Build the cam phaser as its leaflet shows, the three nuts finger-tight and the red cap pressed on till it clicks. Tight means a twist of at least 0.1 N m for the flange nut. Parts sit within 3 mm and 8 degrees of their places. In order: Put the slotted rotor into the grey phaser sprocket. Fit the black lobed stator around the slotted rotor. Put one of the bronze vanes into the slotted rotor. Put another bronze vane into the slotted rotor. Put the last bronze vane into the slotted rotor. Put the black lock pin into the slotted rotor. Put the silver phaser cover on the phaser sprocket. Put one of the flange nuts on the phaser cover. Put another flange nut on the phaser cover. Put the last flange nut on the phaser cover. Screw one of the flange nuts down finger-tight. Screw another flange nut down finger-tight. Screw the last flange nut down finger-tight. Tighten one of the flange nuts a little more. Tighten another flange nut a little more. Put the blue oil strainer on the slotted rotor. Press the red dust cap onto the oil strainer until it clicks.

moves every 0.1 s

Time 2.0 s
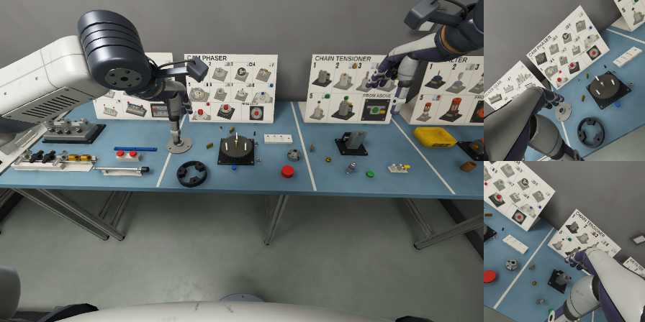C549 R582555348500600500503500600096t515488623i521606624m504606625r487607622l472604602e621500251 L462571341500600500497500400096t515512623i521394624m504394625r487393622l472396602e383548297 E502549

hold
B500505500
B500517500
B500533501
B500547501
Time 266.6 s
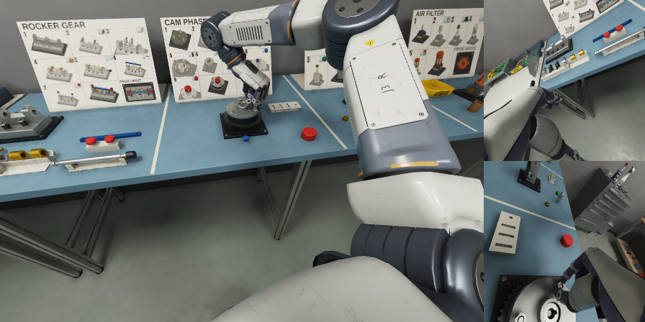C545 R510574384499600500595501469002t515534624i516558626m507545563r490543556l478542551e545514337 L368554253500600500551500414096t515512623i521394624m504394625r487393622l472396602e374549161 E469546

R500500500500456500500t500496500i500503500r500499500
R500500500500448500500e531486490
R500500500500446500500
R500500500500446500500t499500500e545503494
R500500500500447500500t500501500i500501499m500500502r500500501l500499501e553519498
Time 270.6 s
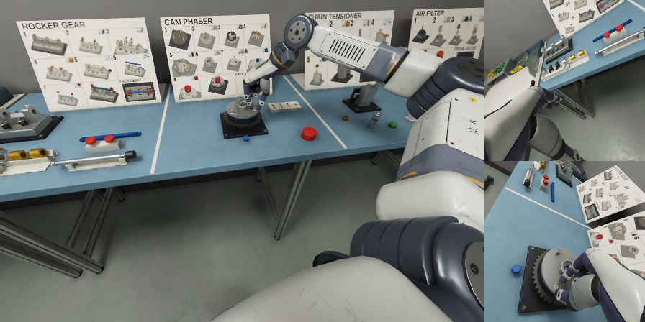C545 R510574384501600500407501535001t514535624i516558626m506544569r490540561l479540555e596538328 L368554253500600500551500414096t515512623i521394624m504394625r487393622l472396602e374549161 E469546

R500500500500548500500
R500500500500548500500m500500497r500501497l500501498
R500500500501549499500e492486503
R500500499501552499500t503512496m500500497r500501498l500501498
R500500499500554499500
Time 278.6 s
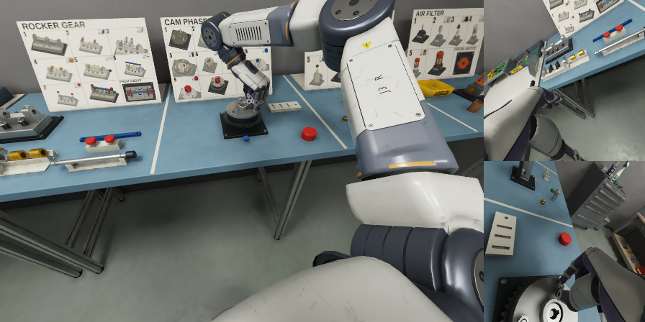C545 R510575384500600501592500460002t514535624i516558625m507545562r490543556l478542551e544516338 L368554253500600500551500414096t515512623i521394624m504394625r487393622l472396602e374549161 E469546

R500500500499499501500t502504499i501496499m500500501
R500500500499494500500t500502500i500499500m500500501
R500500500500487500500t500499500i500501500m500500499e504493496
R500500500500471500500t500497500i500503500m500500499
R501500500500456500500
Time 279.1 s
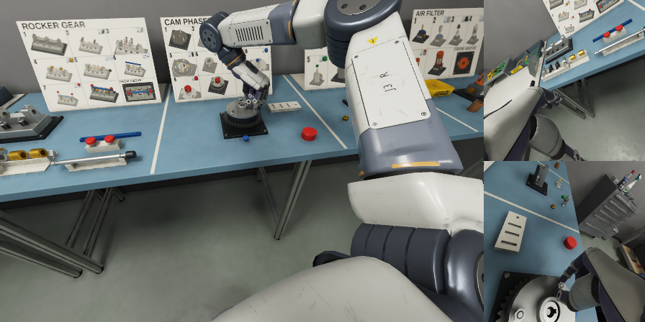C545 R510575384500600500598500481004t514534625i516561625m507545562r490543556l478542551e546513336 L368554253500600500551500414096t515512623i521394624m504394625r487393622l472396602e374549161 E469546

R501500500500448500500e531486490
R500500500500446500500i500499500
R500500499500446500500e545502493
R500500499500446501500e552517497
R500500500500447501500t500499500i499501500m500499505r500500503l500500502e555529498
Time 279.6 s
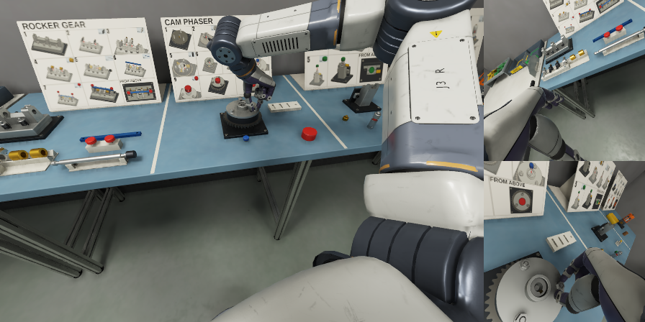C545 R510575384500600499572501570007t515531624i516561625m507545562r490543556l478542551e567512333 L368554253500600500551500414096t515512623i521394624m504394625r487393622l472396602e374549161 E469546

R501500501500448500500
R501500501500448500500r500500502
R500500500500447500500m500500504r500500502l501497503
R500500500500447501500m500500505r500498505l501498503
R500501501500447501500m500500505r500497504l500499503
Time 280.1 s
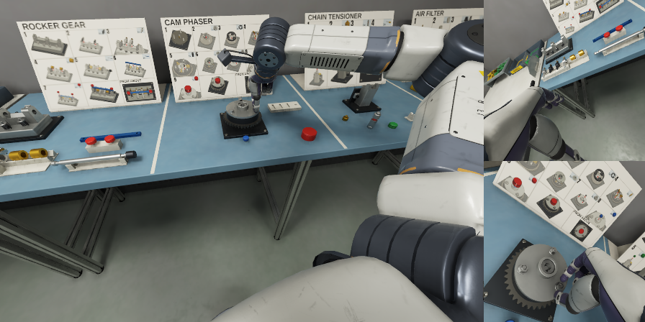C545 R510574384501600499494501600008t514531624i515563625m507544568r490543560l478540554e591527328 L368554253500600500551500414096t515512623i521394624m504394625r487393622l472396602e374549161 E469546

R501501501500449501500m499500505r500499502l500500503
R500500501499452501500m499500502r500500502l500500502
R500500500499454501500m500500502r500500502e504508499
R500500501499454501500i500501500m500500501l501500501e497510505
R500500501500452501500i500501500r500500502e490517512
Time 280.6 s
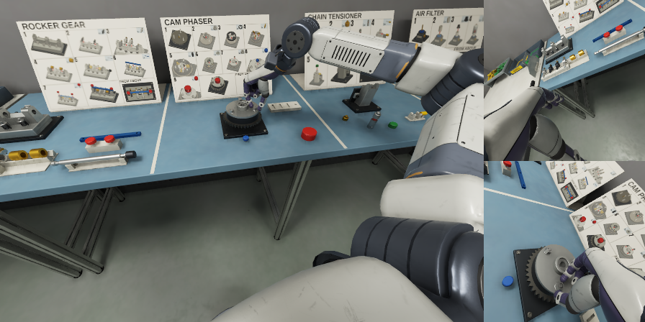C545 R510574384501600500414501551007t514531624i515562625m506544574r490541565l478540558e597535326 L368554253500600500551500414096t515512623i521394624m504394625r487393622l472396602e374549161 E469546

R500502501499449500500r500500501l501500501
R499502500499447500500
R498500500500446500500l500499501
R499500499500445500500e456499524
R499500500500445500500
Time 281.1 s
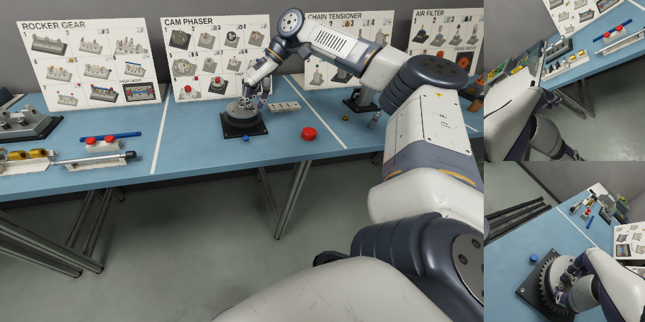C545 R510575384501600501408501460008t514531624i515563625m506544574r490541566l479539559e582539336 L368554253500600500551500414096t515512623i521394624m504394625r487393622l472396602e374549161 E469546

R499500500499456500500e456496517
R499501499499476499500
hold
R502500500500499499500
hold
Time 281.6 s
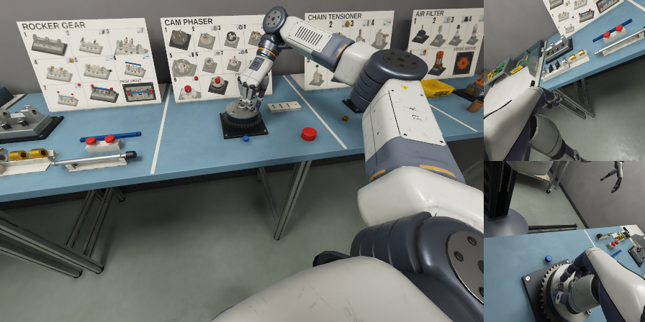C545 R510575384500600500431500427008t514531624i515563625m506544574r490541566l478539559e570538341 L368554253500600500551500414096t515512623i521394624m504394625r487393622l472396602e374549161 E469546

hold
R499500500500501500500t500505500i500496500
R500500500500502500500
R500500500500505500500t500505500i500495500
R500500500500510500500t501500500i501495500
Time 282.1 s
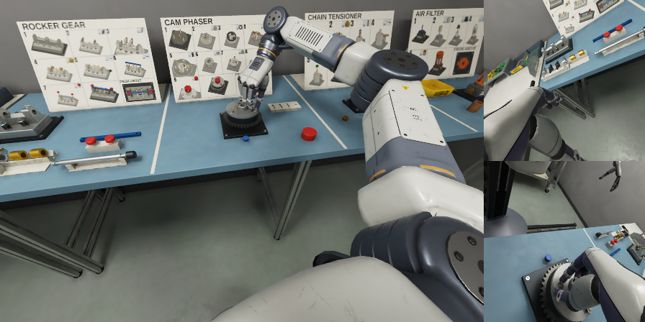C545 R509575384500600500429500429003t514534625i516560626m506544574r490541566l478539559e571538341 L368554253500600500551500414096t515512623i521394624m504394625r487393622l472396602e374549161 E469546

R500500500500518500500t501504499i501497499
R501500500500527500500t501509497i501494497m500500498r500500499l501500499
R501500500500540500500t501513496i501491496m500500497r500500497l501500497e537498483
R501499500501550500500t502513496i501490497
R501499500501553500500m500500497r500500497
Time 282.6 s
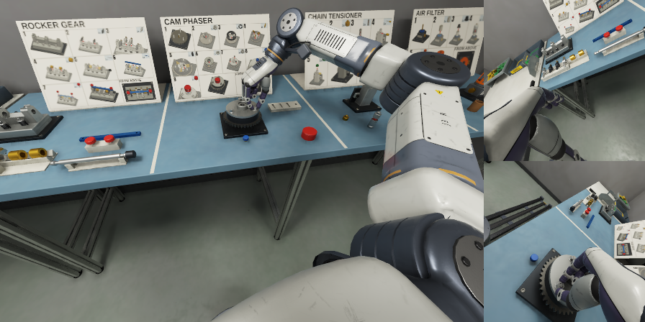C545 R510574384502600500402501480001t514535624i516559625m506544572r490540563l479539557e586538334 L368554253500600500551500414096t515512623i521394624m504394625r487393622l472396602e374549161 E469546

R500499500500554501500t503511497i502490497m500500497r500500497l501501498
R500499500500552501500i502489496m500500497l501501498
R500499500501550501500m500500497r500500497l500501498e516495487
R500500500501548500500
R500499499501549500500m500500497r500501497l500500498
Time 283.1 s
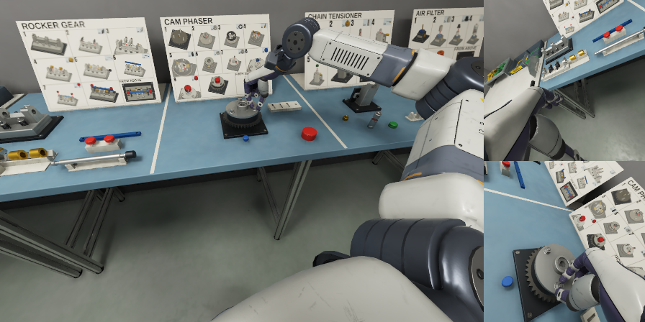C545 R510575384501600499424501565001t514535624i516558625m506544567r490540560l479540554e597537326 L368554253500600500551500414096t515512623i521394624m504394625r487393622l472396602e374549161 E469546

R500499500500550500500
R499500500500553500500m500500497r500501498l500501498e481483510
R499499500500554499500
R499499500500556499500i501490497m500501498r500501498l500501499e462475517
R500499500500556499500
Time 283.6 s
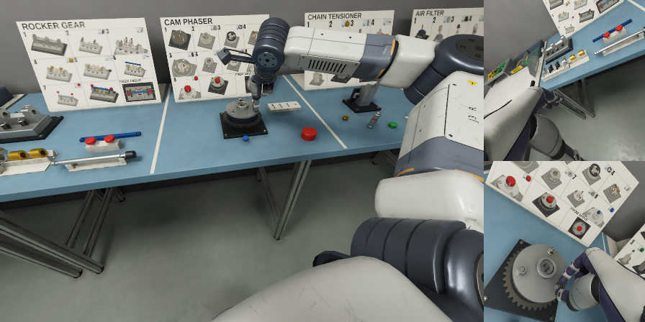C545 R510575384499600499509501600001t514535624i516558625m506544564r490542557l478541552e587529331 L368554253500600500551500414096t515512623i521394624m504394625r487393622l472396602e374549161 E469546

R500499500500556498500
R500500500500556498500e449484516
R499500500499557499500e448483512
R500500500499557499500e449483508
R500500500499557499500e451485505
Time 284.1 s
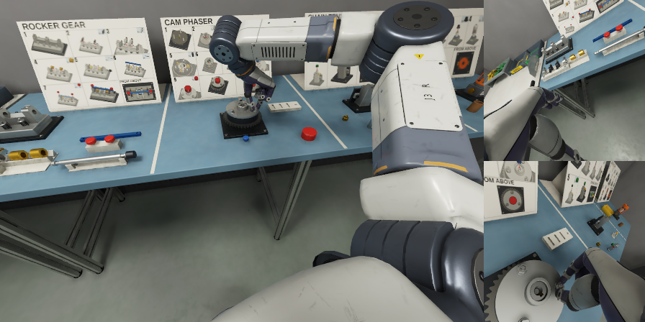C545 R510575384498600500589502546002t514535624i516558625m506545563r490542556l478541552e563520338 L368554253500600500551500414096t515512623i521394624m504394625r487393622l472396602e374549161 E469546

R499499500499553499500t504512496m500500499r499501500l500501499e457491503
R499499500499547499500e463493501
R500500500499539499500e469491498
R500500500499531499500e476491496
R500499500499522500500e482494497
